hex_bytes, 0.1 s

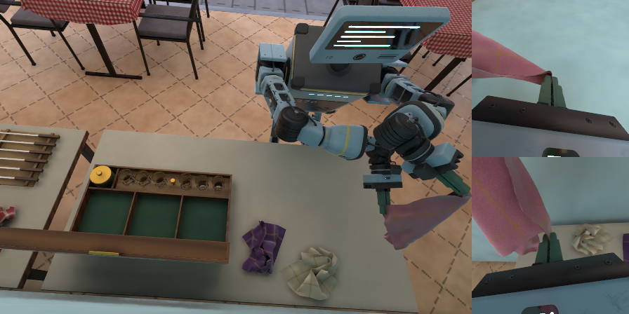R 542 768 258, 6 42 -91, -99 -9 -10, 2. L 578 522 234, 75 24 -61, 13 -97 -22, 2. Base. Camera 1022, 5 86 50, 100 -6 0

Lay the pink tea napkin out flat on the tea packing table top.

7F388D7DA83A7C0758F4281B7CF80D86879E833FFF800800800
